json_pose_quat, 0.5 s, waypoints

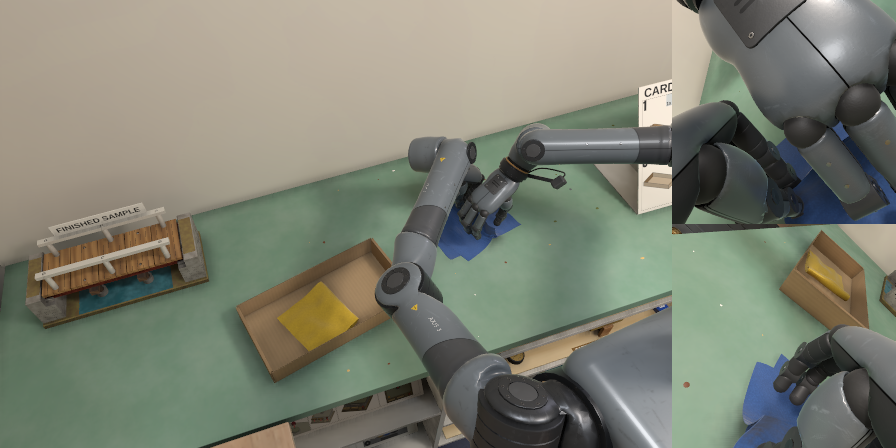R 559 -91 48, -1 0 -100, -10 100 0, 45, tips 17 16 123, 26 78 124, 6 77 125, -15 77 121. L 648 -84 47, 0 0 -100, -10 99 0, 0, tips 16 -37 125, 24 -52 125, 6 -52 126, -13 -48 121. Camera -50 464 1027, 60 -19 -77, -38 -92 -7
{"right": {"position": [0.559, -0.091, 0.048], "rotation": [0.003, 0.049, -0.999, 0.000], "gripper": 0.045, "thumb": [0.017, 0.016, 0.123], "index": [0.026, 0.078, 0.124], "middle": [0.006, 0.077, 0.125], "ring": [-0.015, 0.077, 0.121]}, "left": {"position": [0.648, -0.084, 0.047], "rotation": [0.002, -0.051, 0.999, 0.001], "gripper": 0.000, "thumb": [0.016, -0.037, 0.125], "index": [0.024, -0.052, 0.125], "middle": [0.006, -0.052, 0.126], "ring": [-0.013, -0.048, 0.121]}}

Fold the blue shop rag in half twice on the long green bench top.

{"right": {"position": [0.558, -0.089, 0.065], "rotation": [-0.015, 0.054, -0.998, 0.005], "middle": [0.006, 0.078, 0.125], "ring": [-0.016, 0.078, 0.121]}, "left": {"rotation": [-0.002, -0.051, 0.999, 0.001], "thumb": [0.018, -0.060, 0.117], "index": [0.023, -0.039, 0.121], "middle": [0.006, -0.046, 0.123], "ring": [-0.012, -0.048, 0.121]}}
